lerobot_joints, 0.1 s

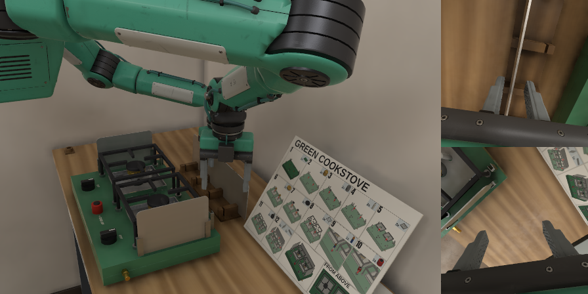R joints 86 46 -120 120 -111 63 -158, 440 -210 251, -1 0 -100, 84 -54 -1, 80. L joints 41 20 -60 71 45 -82 -51, 612 139 108, 0 0 -100, -100 4 0, 30. Torso joints 926. Base. Camera 32 -901 717, 45 79 -42, 87 -48 3
{"right_j1.pos": 85.6, "right_j2.pos": 46.4, "right_j3.pos": -120.3, "right_j4.pos": 119.7, "right_j5.pos": -110.8, "right_j6.pos": 63.0, "right_j7.pos": -158.2, "right_grip.pos": 73, "left_j1.pos": 40.7, "left_j2.pos": 20.3, "left_j3.pos": -60.2, "left_j4.pos": 71.2, "left_j5.pos": 44.6, "left_j6.pos": -81.8, "left_j7.pos": -50.8, "left_grip.pos": 27, "t1.pos": 926.5, "forward.pos": 0.0, "left.pos": 0.0, "turn_left.pos": 0.0}

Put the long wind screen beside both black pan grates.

{"right_j1.pos": 85.6, "right_j2.pos": 46.4, "right_j3.pos": -120.3, "right_j4.pos": 119.7, "right_j5.pos": -110.8, "right_j6.pos": 63.0, "right_j7.pos": -158.2, "right_grip.pos": 73, "left_j1.pos": 40.8, "left_j2.pos": 20.2, "left_j3.pos": -60.3, "left_j4.pos": 71.1, "left_j5.pos": 44.7, "left_j6.pos": -81.8, "left_j7.pos": -51.1, "left_grip.pos": 2, "t1.pos": 926.5, "forward.pos": 0.2, "left.pos": 0.1, "turn_left.pos": 0.0}
